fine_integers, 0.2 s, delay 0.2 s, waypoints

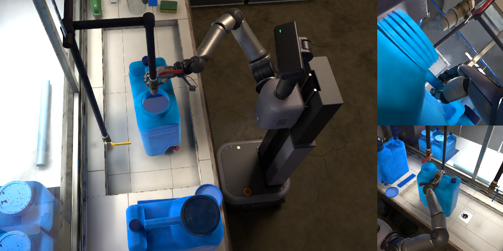R 593 -66 315, 71 12 -70, 69 11 72, 14, tips 13 27 103, 17 54 104, 3 53 104, -11 54 102. Camera 597 772 1566, -9 -45 -89, -99 12 4
59282,-6625,31506,16251,19093,8076,1393,1342,2676,10277,1688,5361,10420,309,5297,10378,-1070,5432,10171

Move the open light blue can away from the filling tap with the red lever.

58800,-6166,33317,16253,19075,8091,0,1351,4498,9564,1723,4234,10032,409,4997,10278,-1024,5188,10089
